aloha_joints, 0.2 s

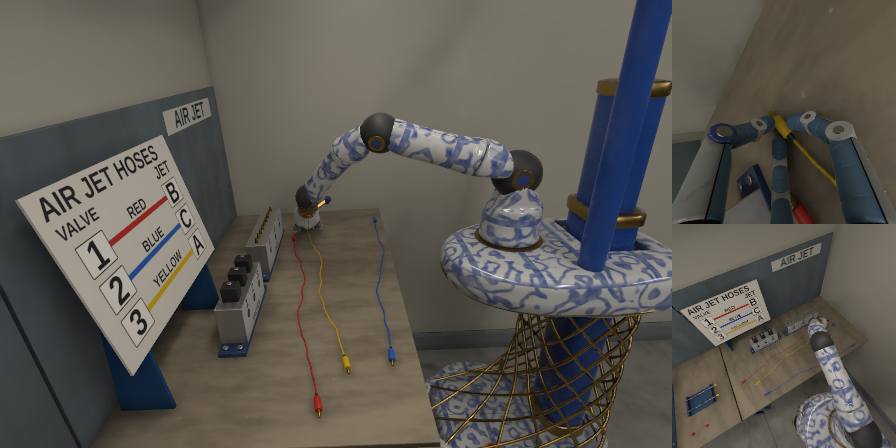R joints 6 66 -23 75 -46 28 -75, 624 -362 12, 15 -70 -70, -14 69 -71, 20, tips 0 -20 147, 17 2 144, -16 3 144. Torso joints 508. Base. Camera 448 884 572, 5 -91 -41, -100 -3 -6
[0.100, 1.157, -0.409, 1.306, -0.799, 0.482, -1.306, 0.14, 0.000, -0.020, 0.147, 0.017, 0.002, 0.144, -0.016, 0.003, 0.144, 0.508, 0.000, 0.000, 0.000]

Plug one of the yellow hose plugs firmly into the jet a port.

[0.110, 1.178, -0.404, 1.285, -0.796, 0.483, -1.308, 0.19, 0.000, -0.020, 0.147, 0.018, 0.014, 0.148, -0.020, 0.012, 0.148, 0.507, 0.000, 0.000, -0.001]
